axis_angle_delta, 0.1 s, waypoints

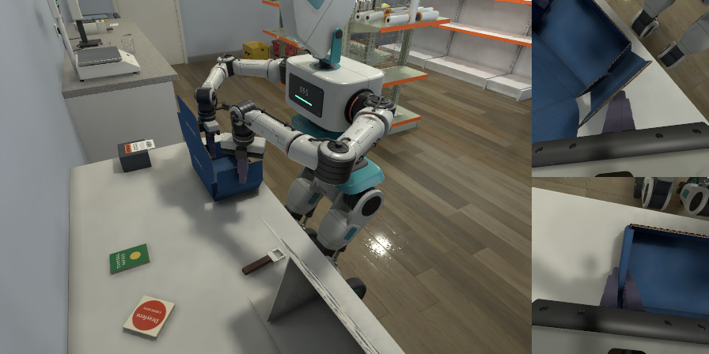R 410 -270 811, 1 -1 -100, 1 100 -1, 9. L 413 58 894, -1 -18 -98, -81 58 -10, 0. Base. Camera 748 871 1522, -38 -72 -58, -88 47 -1

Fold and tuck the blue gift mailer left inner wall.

right position: -0.2 0.3 -1.3; rotation: 0.31 0.53 0.79 0.7; gripper: 0.0
left position: 0.1 -0.5 0.3; rotation: 0.14 -0.14 -0.98 7.1
base: 0.0 0.0 0.0
